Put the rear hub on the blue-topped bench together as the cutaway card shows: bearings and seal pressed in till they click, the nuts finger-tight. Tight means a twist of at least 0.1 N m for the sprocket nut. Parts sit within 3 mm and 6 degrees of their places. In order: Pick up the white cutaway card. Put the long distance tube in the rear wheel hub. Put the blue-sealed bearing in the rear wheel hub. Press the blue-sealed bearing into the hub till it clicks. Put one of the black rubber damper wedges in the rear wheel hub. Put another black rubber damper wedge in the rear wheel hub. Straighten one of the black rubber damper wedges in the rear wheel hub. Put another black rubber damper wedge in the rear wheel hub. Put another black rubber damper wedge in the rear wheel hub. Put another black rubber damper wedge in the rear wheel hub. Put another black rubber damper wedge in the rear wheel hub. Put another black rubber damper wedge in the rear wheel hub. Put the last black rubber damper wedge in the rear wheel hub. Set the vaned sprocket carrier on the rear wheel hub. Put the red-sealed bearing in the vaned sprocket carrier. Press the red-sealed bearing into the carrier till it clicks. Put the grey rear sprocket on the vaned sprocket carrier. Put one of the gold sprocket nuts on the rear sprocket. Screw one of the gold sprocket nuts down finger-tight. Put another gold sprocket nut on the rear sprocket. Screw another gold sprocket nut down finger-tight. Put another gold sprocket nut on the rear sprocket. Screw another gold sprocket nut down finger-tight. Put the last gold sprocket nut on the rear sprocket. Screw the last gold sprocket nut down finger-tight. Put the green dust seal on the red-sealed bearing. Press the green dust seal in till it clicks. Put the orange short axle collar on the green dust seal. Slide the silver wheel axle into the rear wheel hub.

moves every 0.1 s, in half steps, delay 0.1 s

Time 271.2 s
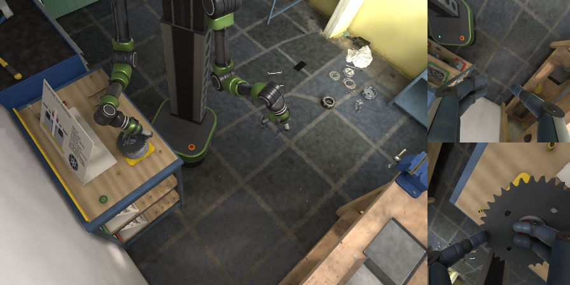C563 R438801402520598499402520506041t500472628i512530631m488530631e415760489 L589770406500600500593500464040t500529645i512472647m488472646e534764471

Rt500496502m500503501
Rt500497502
hold
Rt500498501
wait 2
R499486504
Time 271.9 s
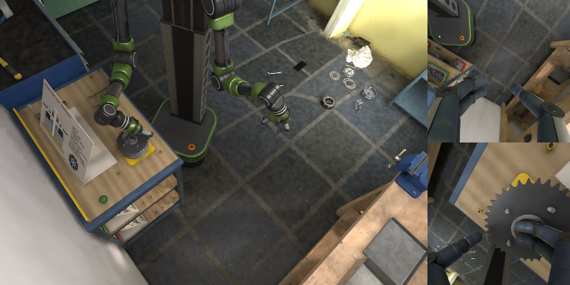C563 R438801402519598499402519506049t500466630i512533632m488533632e415760489 L589770406500600500593500464040t500529645i512472647m488472646e534764471

R499474504
R499466502
R499468502
R499478502
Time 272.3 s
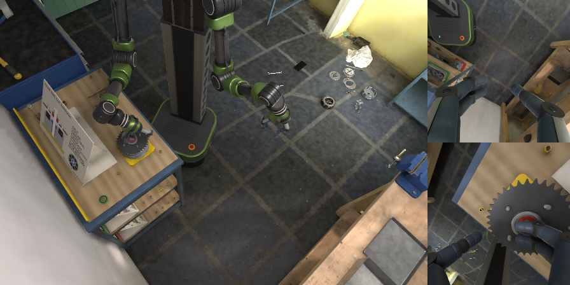C563 R438796402519598499402519506050t500466630i512533632m488533632e415760489 L589770406500600500593500464040t500529645i512472647m488472646e534764471

hold
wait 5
Rt500498502i500502502m500501502
Rt500489510i500510509m500510509
Rt500474516i500525515m500525515
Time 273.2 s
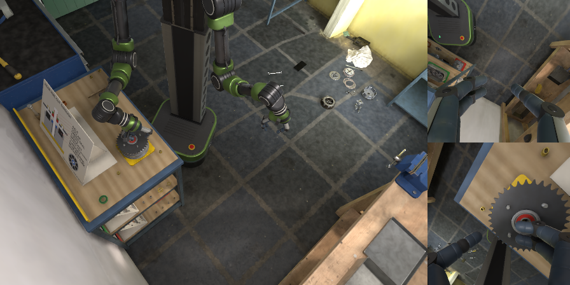C563 R438795402519598499402519506052t500465631i512534633m488534633e415760489 L589770406500600500593500464040t500529645i512472647m488472646e534764471

Rt500466513i500530513m500531513
Rt500472506i500526507m500526507
Rm500513501
Rt500493499i500509499m500509499
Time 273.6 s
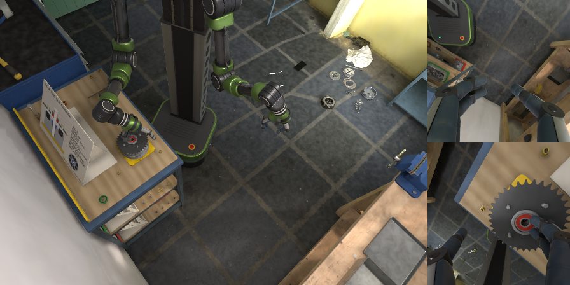C563 R438795402519598499402519506116t500432647i512565647m488565648e415760489 L589770406500600500593500464040t500529645i512472647m488472646e534764471

Ri500505499
hold
R499496502 L499494502
R499484502e499484498 L499482502e499484498
R499468502e499468498 L499466502e499468498
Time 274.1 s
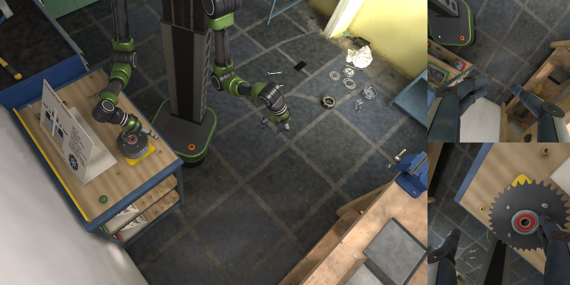C563 R438795402519598499402519506126t500425646i512574647m488574647e415760489 L589770406500600500593500464040t500529645i512472647m488472646e534764471

R499450502e499452498 L499448502e501454498
R499438502e499448496 L499438504e504448493
R499438502e499448496 L499438504e502448493
R499442502e499448496 L499442502e503448495
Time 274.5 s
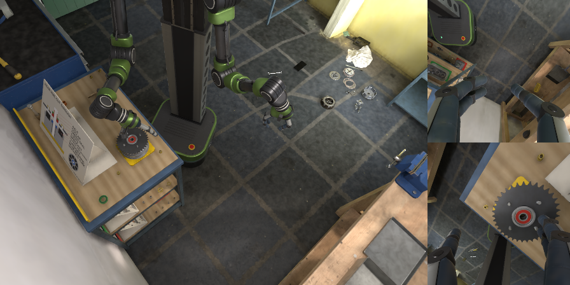C563 R438786402519598499402519506126t500425646i512574647m488574647e415753488 L589761406500600500593500464040t500529645i512472647m488472646e534758470

R499450502e499448498 L499448502e499450498
R499450502e499448498 L499450502e499450498
R499448502e499450498 L499448502e499450498
R499450502e499450498 L499450502e500450500
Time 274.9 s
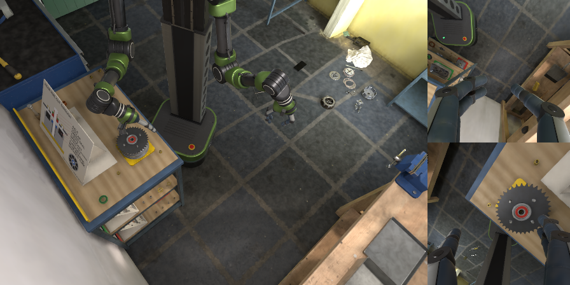C563 R438777402519598499402519506126t500425646i512574647m488574647e415744488 L590752406500600500593500464040t500529645i512472647m488472646e535749470

R499454502e500450500 L499452502e498450501
R499464502e500452500 L499464502e493454506
Le495470505
hold
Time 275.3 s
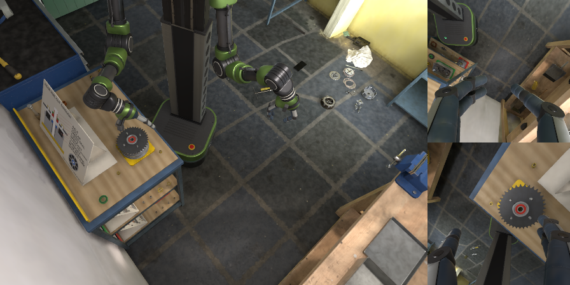C563 R438769402519598499402519506126t500425646i512574647m488574647e415735488 L590744406500600500593500464040t500529645i512472647m488472646e534740470

hold
hold
hold
R488502518500492500500t500504500i500496500m500495500
R474510534500484500500t500512500i500488500m500488500
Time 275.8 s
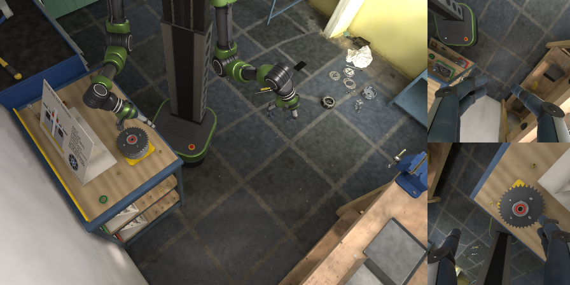C563 R438769402519598499402519506126t500425646i512574647m488574647e415734488 L590744406500600500593500464040t500529645i512472647m488472646e534738471

R454520559499472502500i500488500m500489500 L497496505
R439530578497464505500t500511500i500489500m500489500 L497496505
R425536596483468507500t500511500i500489500m500489500
R416542609467476509500t500511500i500489500m500489500
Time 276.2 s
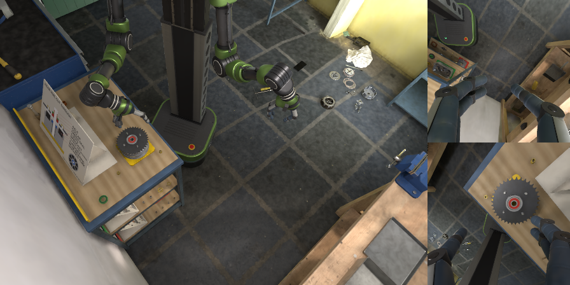C563 R432772410518598501402518491107t500437646i512561647m488562647e413735493 L589744406500600500593500464040t500529645i512472647m488472646e534738471

R413544618455478517500t500511500i500489500m500489500
R415544618451472526500t500510500i500489500m500489500
R421540612456464537500t500511500i500489500m500489500
R427538602462456544500t500511500i500489500m500489500
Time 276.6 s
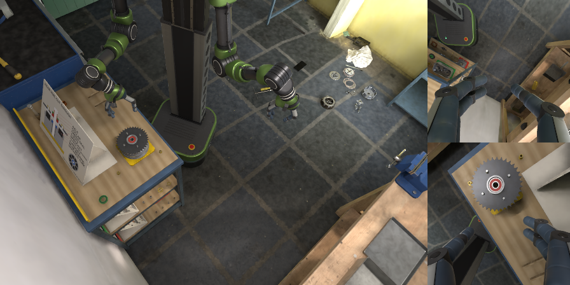C563 R417780429511597480404505473081t500450646i512548647m488548647e415741518 L589744406500600500593500464040t500529645i512472647m488472646e534738471

R434534589472450547500t500511500i500488500m500489500
R439532579480446547500t500511500i500488500m500488500
R443530572490442546500t500512500i500488500m500488500
R445528570498440546500t500513500i500488500m500487500
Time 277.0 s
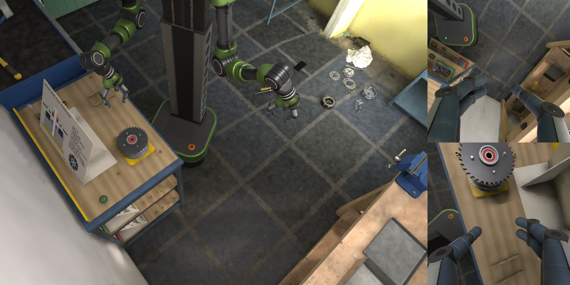C563 R404786445494592461418473449054t500463646i512535647m488535647e422740539 L589744406500600500593500464040t500529645i512472647m488472646e534738471

R446526567506438544500t500513500i500487500m500487500
R446526567512438542500t500504499i500498499m500498499
R444526568517438539500t500509497i500493498m500493498
R443528570524438533500t500505500i500496500m500496500
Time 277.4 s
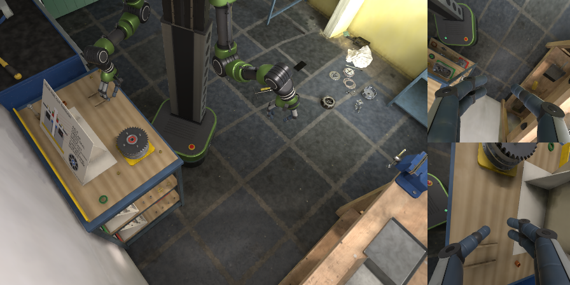C563 R394792458485590458457456421028t500477646i512522647m488523647e427737548 L589744406500600500593500464040t500529645i512472647m488472646e534738471

R436530576532438526500t500506498i500495499m500495499
R430534582539440520500t500513495i500489497m500489497
R421538589544450508500t500500501i500498500m500498500
R413542597546466500500t500503500i500498500m500497500
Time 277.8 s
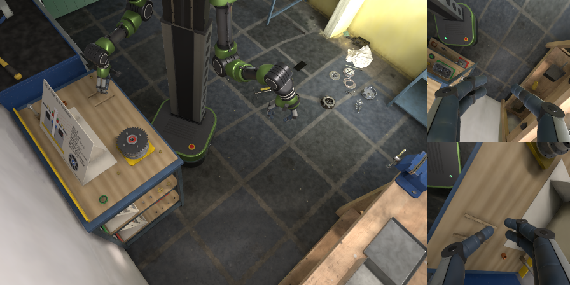C563 R383797472486594470496469405009t500488642i512514645m488514645e430737548 L589744406500600500593500464040t500529645i512472647m488472646e534738471

R406544603543486490500t500493503i500504502m500504502
R406544608537502485500t500496501i500502501m500502501
R406544610529512484500
R406544610521514486500t500499501
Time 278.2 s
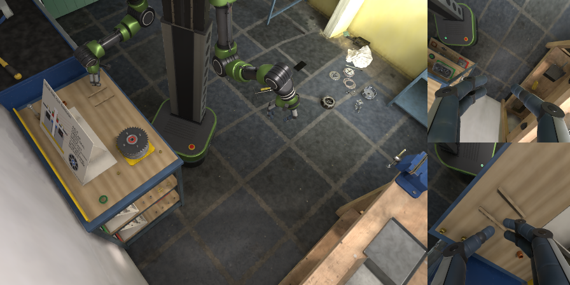C563 R369804489494599490504491401015t500484645i512516646m488516646e431739540 L589744406500600500593500464040t500529645i512472647m488472646e534738471

R413542604
R424538592508504498500
R444534568
R462530544
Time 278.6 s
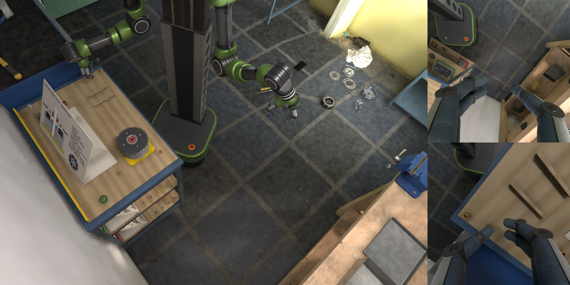C563 R353813509501600499498499400017t500482646i512516646m488516646e427740529 L589744406500600500593500464040t500529645i512472647m488472646e534738471

R479520521
hold
R496502501
hold
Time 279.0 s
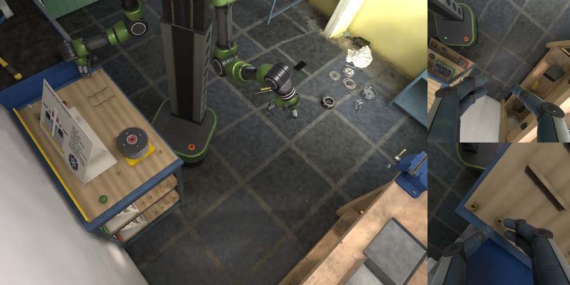C563 R350816512501600500498500400017t500482646i512516646m488516646e426740528 L589744406500600500593500464040t500529645i512472647m488472646e534738471

hold
hold
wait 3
R499512504498502501500
R502524506
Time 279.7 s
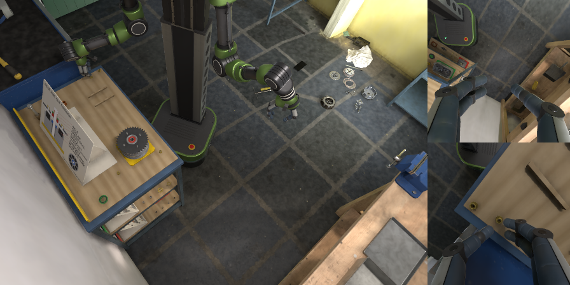C563 R350816512500600501498501400017t500482646i512516646m488516646e426740529 L589744406500600500593500464040t500529645i512472647m488472646e534738471

R502532506
R501534504500502500500
R501532502
R501528502
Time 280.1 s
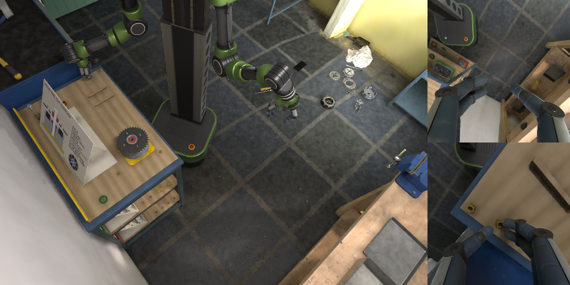C563 R350821513500600500497500400017t500482646i512516646m488516646e425740528 L589744406500600500593500464040t500529645i512472647m488472646e534738471

hold
R501508502
hold
hold
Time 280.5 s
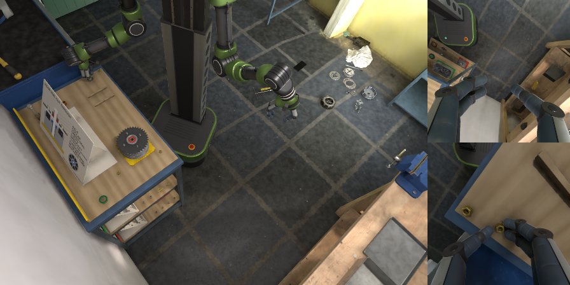C563 R350824513500600500496500400017t500483646i512516646m488516646e424741528 L589744406500600500593500464040t500529645i512472647m488472646e534738471

Rt500505500i500497500m500496500
Ri500496500
Rt500506500m500495500
Rt500506499i500496500m500495500
Rt500506499i500496500m500495500
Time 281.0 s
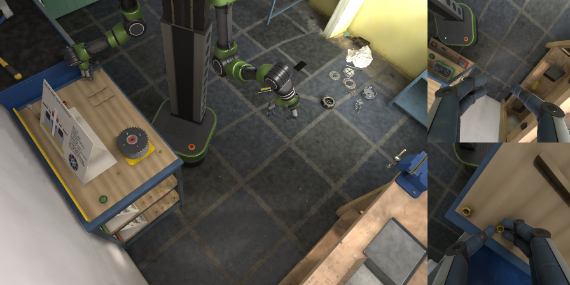C563 R350824513500600500496500400010t500486646i512513646m488513646e424741528 L589744406500600500593500464040t500529645i512472647m488472646e534738471

R499500502t500506500i500496500m500495500
Rt500499500i500495500m500501500
Rt500502499i500499499m500498499
Rt500505497i500497498m500495498
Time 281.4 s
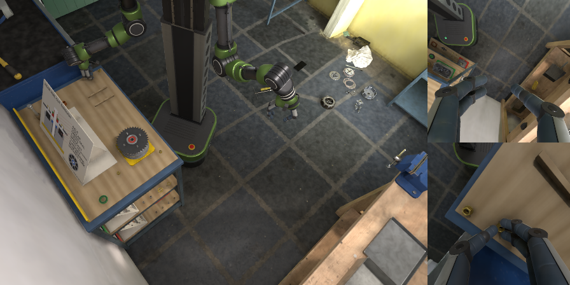C563 R350824513500600500496500400003t500490646i512511647m488510647e424741528 L589744406500600500593500464040t500529645i512472647m488472646e534738471

Rt500508497i500496498m500494498
Rt500506497i500497498m500495498
R501500502i500496499
R501498502t500505498i500495498m500495498
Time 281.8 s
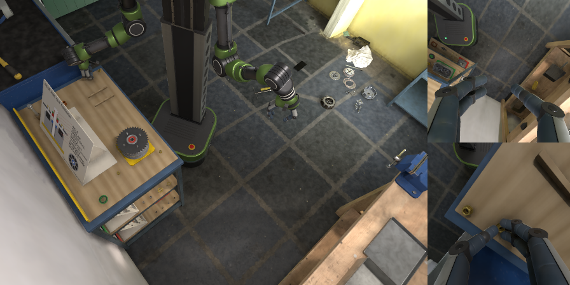C563 R350824513500600500496500400002t500491645i512510646m488509647e424741528 L589744406500600500593500464040t500529645i512472647m488472646e534738471

R501480502
R500456500
R505424495
R515400481498500501500t500506498m500494498
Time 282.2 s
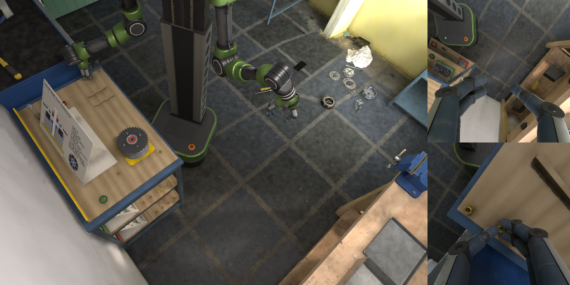C563 R350821513500600500496500400002t500491645i512510646m488509647e425741528 L589744406500600500593500464040t500529645i512472647m488472646e534738471

R535394455497496505500i500494498
R556404426492492508500t500507497m500493497
R576432402485488515500
R587460388478486519500
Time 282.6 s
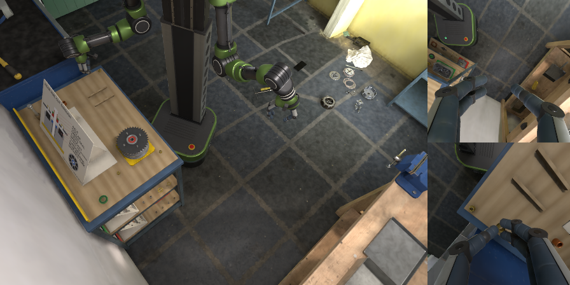C563 R356802503496600498499498400001t500491645i512510646m488509647e431739535 L589744406500600500593500464040t500529645i512472647m488472646e534738471

R592480383469496517500
R592490383462510513500
R586492391455532504500
R578494399455550496500
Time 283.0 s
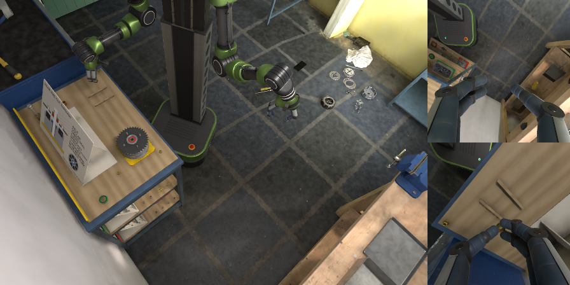C563 R370798485486598483502483401001t500491645i512510646m488509647e432738543 L589744406500600500593500464040t500529645i512472647m488472646e534738471

R570494408459562487500
R565496415465566479500
R562496418473570472500
R560496419483570468500
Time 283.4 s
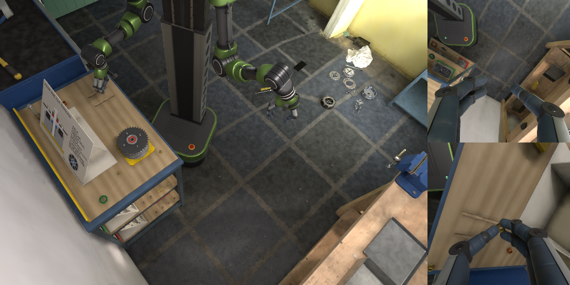C563 R384797465481592465464460416001t500492645i512510646m488509647e428738546 L589744406500600500593500464040t500529645i512472647m488472646e534738471

R559494415492570465500
R561494412500570463500
R565494405511568464500
R571492397521566465500
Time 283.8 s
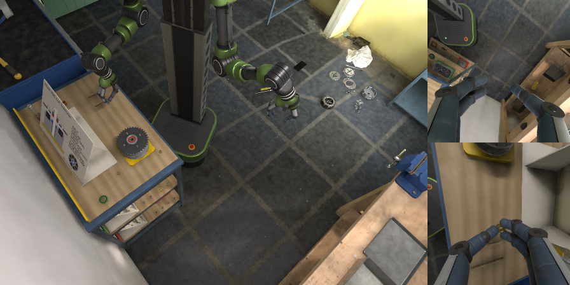C563 R394796452483593467430466438001t500492644i512510646m488509647e423740539 L589744406500600500593500464040t500529645i512472647m488472646e534738471

R578492385536562471500
R584490379543558475500
R588488376533562484500
R590488377516570491500
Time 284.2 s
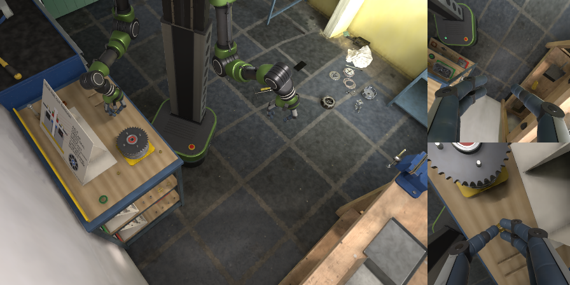C563 R407796433491599490407488466001t500492644i512510646m488509647e415741516 L589744406500600500593500464040t500529645i512472647m488472646e534738471

R593488378504576499500
R591488381498578501500t500505498i500493497m500493497
R586490386498572501500
R577492397498562501500
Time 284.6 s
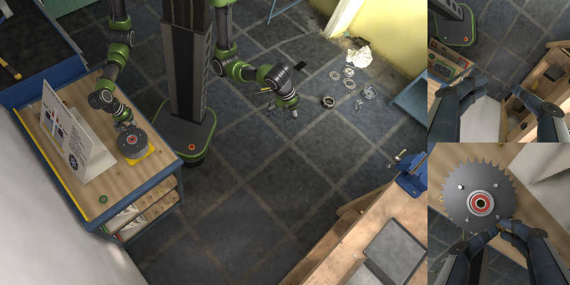C563 R422794411492600502401492508001t500492644i512510646m488509647e415737498 L589744406500600500593500464040t500529645i512472647m488472646e534738471

R558500419498546501500
R541506445498532501500
R522506473
R508502492
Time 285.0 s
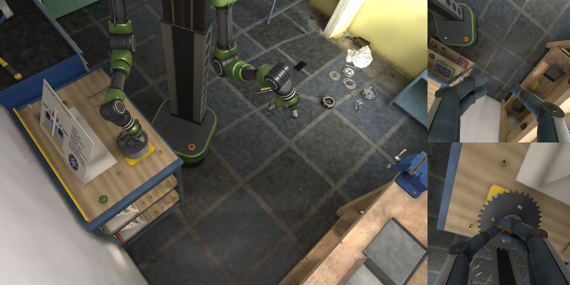C563 R434794395492600505408490538001t500491645i512510646m488509646e419733486 L590744406500600500593500464040t500529645i512472647m488472646e534738471

hold
R499498502498502499500
hold
hold
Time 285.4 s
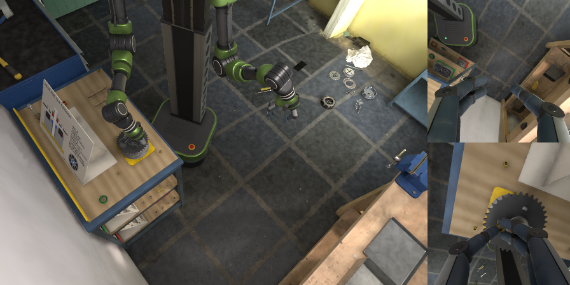C563 R435794394492600504409491541001t500491645i512510646m488509646e419732485 L589744406500600500593500464040t500529645i512472647m488472646e534738471

hold
hold
hold
hold
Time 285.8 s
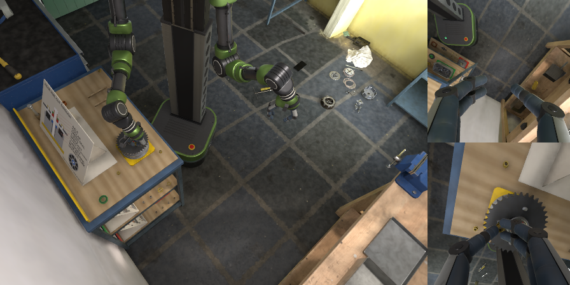C563 R435794394492600504410491542001t500491644i512510646m488509646e419732486 L589744406500600500593500464040t500529645i512472647m488472646e534738471

hold
R501506504502500506500
R501516504503498510500
R502524501505498511500
R501526502505500509500
R501522502
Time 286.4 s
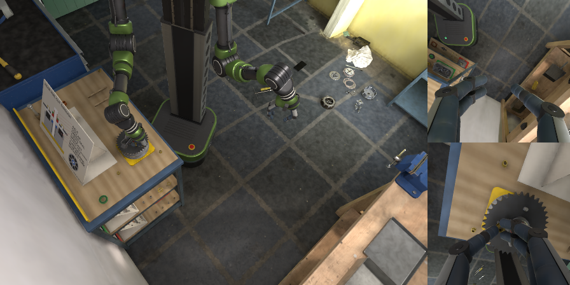C563 R435797394487599506410486541001t500491645i512510646m488509646e420731484 L589744406500600500593500464040t500529645i512472647m488472646e534738471

R499518504
hold
hold
hold
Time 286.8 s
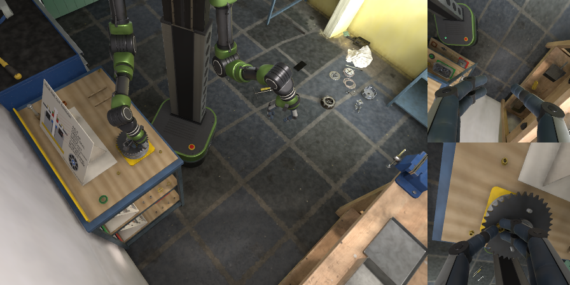C563 R435800394485599507410484541001t500491645i512509646m488509646e420731483 L589744406500600500593500464040t500529645i512472647m488472646e534738471

R499502502
hold
Rt500504499i500496499m500495498
R497496505t500501499i500498499m500498499
